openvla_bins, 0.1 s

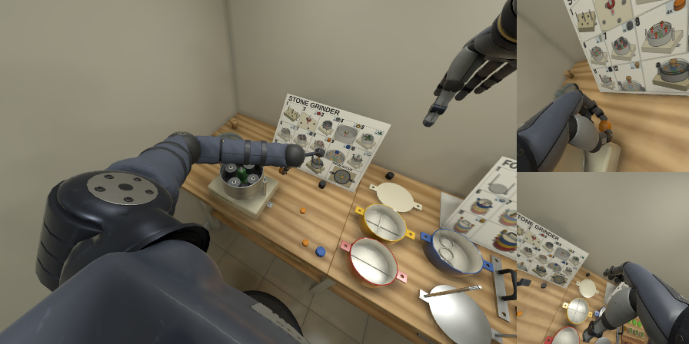R 319 -121 344, 0 62 78, 64 -60 48, 96, tips 15 -12 123, 21 106 124, 4 106 125, -13 107 122, -28 104 102. L 98 -10 794, 1 62 79, 20 77 -61, 6, tips 15 -32 124, 16 -61 125, 7 -44 63, -10 -41 56, -21 -41 51. Base. Head 40 52. Camera 711, 0 -62 -78

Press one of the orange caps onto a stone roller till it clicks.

128 128 128 128 128 128 255 128 128 128 128 128 128 128 128 128 128 128 128 128 128 128 127 121 118 128 131 132 0 128 128 128 128 128 128 128 128 128 128 128 128 128 128 128 128 128 128 128 128
